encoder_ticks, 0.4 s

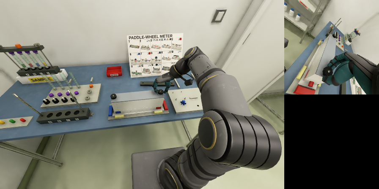R joints -21 -5 -36 103 34 81 -93, 393 6 138, -1 -1 -100, 30 95 -1, 28, tips 14 18 105, 21 59 105, 6 59 105. Torso joints 407. Base. Head -7 47. Camera 19 149 528, 68 -8 -73, -12 -99 0
1806,1994,1633,3215,2436,2974,992,28,14,18,105,21,59,105,6,59,105,407,0,0,2048,1970,2584

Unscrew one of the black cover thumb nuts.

1983,1762,1934,3431,2154,2600,1789,36,13,15,105,21,63,105,5,63,105,407,0,0,2048,1971,2584
